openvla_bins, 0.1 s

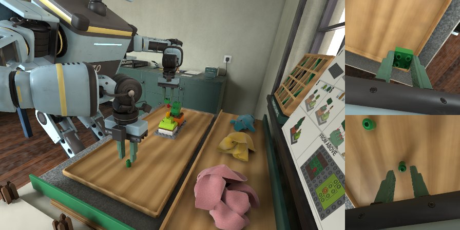R -136 124 518, -7 92 39, 94 19 -29, 28. L -28 -93 978, -7 92 39, -97 -14 17, 31. Base. Camera 373, 7 -92 -39

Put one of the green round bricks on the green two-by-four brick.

128 128 128 128 128 128 66 131 123 126 128 131 129 0 128 128 128
